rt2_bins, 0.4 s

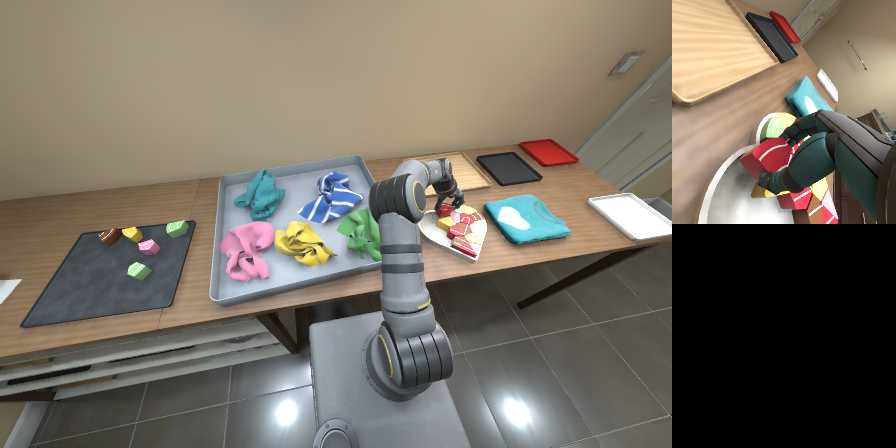R 485 -344 75, -4 -1 -100, 3 -100 1, 44, tips 13 11 105, 18 68 105, 4 67 105. Base. Head -10 52. Camera 14 145 678, 61 -11 -79, -17 -98 0

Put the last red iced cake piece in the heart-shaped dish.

0 127 129 122 128 125 131 160 128 128 128 128 128 128 128 128 128 128 128 128 128 128
